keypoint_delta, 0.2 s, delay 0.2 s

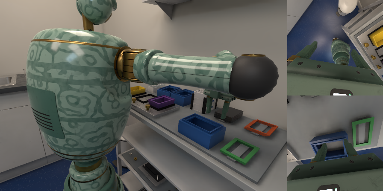R 305 280 586, 0 100 1, 61 1 -80, 54. L -347 181 1095, 0 100 0, 96 0 -27, 110. Base. Camera 400, 0 33 94, 100 -1 0

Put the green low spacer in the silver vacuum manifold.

R545511410514499479484499519 L500500500500500500500500500 B500500500
